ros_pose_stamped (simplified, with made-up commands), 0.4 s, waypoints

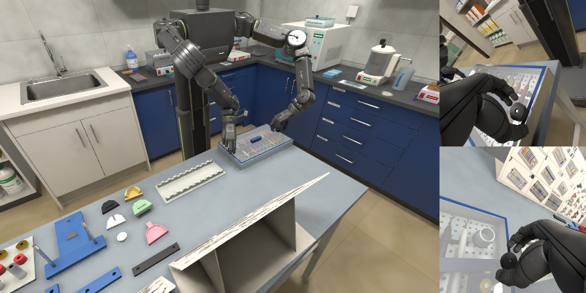R 445 -136 58, -1 0 -100, 79 -61 0, 37, tips 14 15 105, 20 64 106, 5 65 106, -8 34 50, -19 34 45. L 467 164 57, 0 1 -100, 62 79 1, 39, tips 12 -14 104, 20 -66 105, 5 -65 105, -8 -34 50, -18 -34 46. Base. Camera 1024 -654 647, -63 49 -60, 61 79 0
right_pose: {position: {x: 0.4445, y: -0.1360, z: 0.0579}, orientation: {x: -0.898, y: -0.440, z: 0.003, w: 0.001}}
right_gripper: {position: 0.0372}
right_thumb: {thumb_x: 0.0144, thumb_y: 0.0149, thumb_z: 0.1046}
right_index: {index_x: 0.0202, index_y: 0.0643, index_z: 0.1055}
right_middle: {middle_x: 0.0049, middle_y: 0.0651, middle_z: 0.1055}
right_ring: {ring_x: -0.0083, ring_y: 0.0344, ring_z: 0.0500}
right_little: {little_x: -0.0186, little_y: 0.0340, little_z: 0.0452}
left_pose: {position: {x: 0.4671, y: 0.1642, z: 0.0572}, orientation: {x: -0.326, y: -0.945, z: -0.005, w: 0.001}}
left_gripper: {position: 0.0385}
left_thumb: {thumb_x: 0.0121, thumb_y: -0.0143, thumb_z: 0.1041}
left_index: {index_x: 0.0203, index_y: -0.0658, index_z: 0.1046}
left_middle: {middle_x: 0.0053, middle_y: -0.0651, middle_z: 0.1052}
left_ring: {ring_x: -0.0083, ring_y: -0.0336, ring_z: 0.0500}
left_little: {little_x: -0.0185, little_y: -0.0338, little_z: 0.0456}
base: {forward: 0.0000, left: 0.0000, turn_left: 0.000}

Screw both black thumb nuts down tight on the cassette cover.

right_pose: {position: {x: 0.4413, y: -0.1350, z: 0.0584}, orientation: {x: -0.588, y: -0.809, z: 0.000, w: 0.003}}
right_gripper: {position: 0.0386}
right_thumb: {thumb_x: 0.0126, thumb_y: 0.0136, thumb_z: 0.1046}
right_index: {index_x: 0.0203, index_y: 0.0652, index_z: 0.1055}
right_middle: {middle_x: 0.0049, middle_y: 0.0659, middle_z: 0.1055}
right_ring: {ring_x: -0.0084, ring_y: 0.0333, ring_z: 0.0541}
right_little: {little_x: -0.0181, little_y: 0.0335, little_z: 0.0477}
left_pose: {position: {x: 0.4656, y: 0.1655, z: 0.0594}, orientation: {x: 0.158, y: -0.988, z: -0.002, w: 0.000}}
left_gripper: {position: 0.0392}
left_thumb: {thumb_x: 0.0123, thumb_y: -0.0132, thumb_z: 0.1041}
left_index: {index_x: 0.0204, index_y: -0.0646, index_z: 0.1047}
left_middle: {middle_x: 0.0053, middle_y: -0.0659, middle_z: 0.1051}
left_ring: {ring_x: -0.0086, ring_y: -0.0341, ring_z: 0.0545}
left_little: {little_x: -0.0175, little_y: -0.0325, little_z: 0.0484}
